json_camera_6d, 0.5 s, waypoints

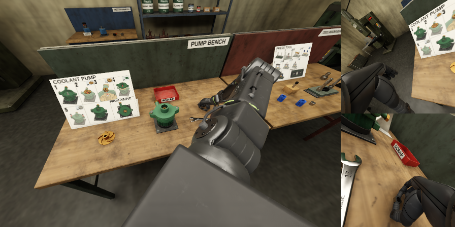R 233 -30 840, -5 64 77, -75 -53 39, 6, tips 14 26 90, 15 50 92, 5 38 53, -9 36 47, -18 35 42. L -477 107 298, 0 68 74, 83 42 -38, 81, tips 13 10 103, 18 -89 104, 3 -90 105, -11 -90 102, -24 -88 86. Base. Head -56 48. Camera 598, 0 -67 -74
{"right": {"position": [0.233, -0.030, 0.840], "rotation": [-0.659, 0.556, -0.507, -0.750, -0.533, 0.392], "gripper": 0.006, "thumb": [0.014, 0.026, 0.090], "index": [0.015, 0.050, 0.092], "middle": [0.005, 0.038, 0.053], "ring": [-0.009, 0.036, 0.047], "little": [-0.018, 0.035, 0.042]}, "left": {"position": [-0.477, 0.107, 0.298], "rotation": [0.565, -0.609, 0.557, 0.825, 0.417, -0.381], "gripper": 0.081, "thumb": [0.013, 0.010, 0.103], "index": [0.018, -0.089, 0.104], "middle": [0.003, -0.090, 0.105], "ring": [-0.011, -0.090, 0.102], "little": [-0.024, -0.088, 0.086]}, "base": [0.000, 0.000, 0.000], "head": [-0.970, 0.830]}

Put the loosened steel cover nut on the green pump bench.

{"right": {"position": [0.232, -0.030, 0.841], "rotation": [-0.667, 0.550, -0.503, -0.743, -0.538, 0.398], "gripper": 0.014, "thumb": [0.014, 0.019, 0.090], "index": [0.014, 0.057, 0.092], "middle": [0.005, 0.037, 0.054], "ring": [-0.009, 0.036, 0.048], "little": [-0.018, 0.034, 0.043]}, "left": {"position": [-0.477, 0.107, 0.298], "rotation": [0.565, -0.608, 0.557, 0.825, 0.416, -0.382], "gripper": 0.081, "thumb": [0.013, 0.010, 0.103], "index": [0.018, -0.089, 0.104], "middle": [0.003, -0.090, 0.105], "ring": [-0.011, -0.090, 0.102], "little": [-0.024, -0.088, 0.086]}, "base": [0.000, 0.000, 0.000], "head": [-0.969, 0.830]}
